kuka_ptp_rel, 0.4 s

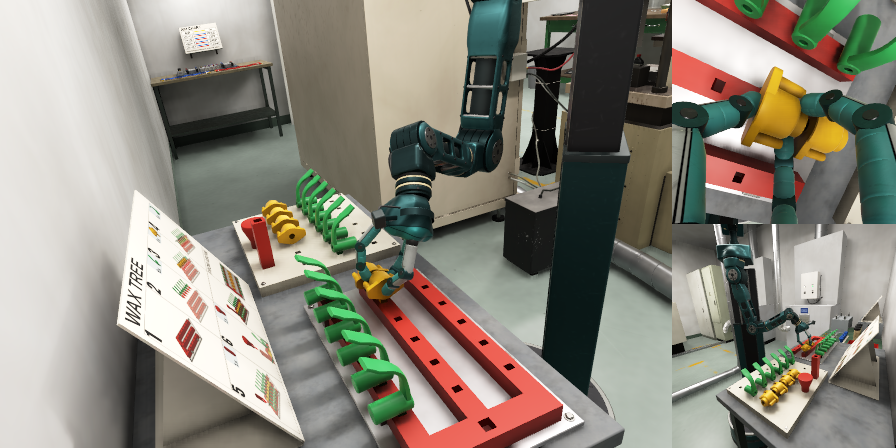R joints -74 7 111 22 -76 112, 201 434 929, 35 31 -88, 69 -72 2, 34, tips 0 -28 152, 21 12 151, -21 12 152. Torso joints 746. Base. Camera -58 1035 1369, 43 -78 -44, -90 -43 -13

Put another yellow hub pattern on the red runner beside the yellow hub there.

PTP_REL {A1 0.02, A2 -0.55, A3 -1.59, A4 0.23, A5 1.97, A6 -0.85}
GRIP(18.9)
SET_index({index_x 0.0, index_y 0.0, index_z -1.0})
SET_middle({middle_x -1.4, middle_y 0.2, middle_z -0.6})
